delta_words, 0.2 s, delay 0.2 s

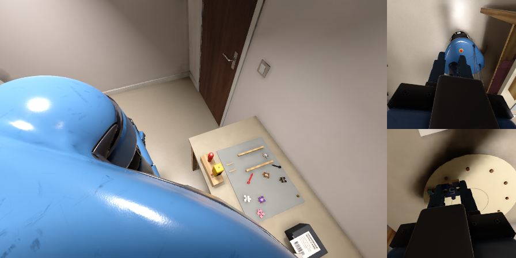R 649 841 -429, 0 100 0, -33 0 94, 32. L -305 745 334, 0 100 0, 99 0 15, 26. Base. Camera 930, 0 86 52, 100 0 0

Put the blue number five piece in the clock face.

R right 2 down 2 near 3 tipaway 0 close 2 L right 2 up 2 near 3 tipaway 0 B493492500
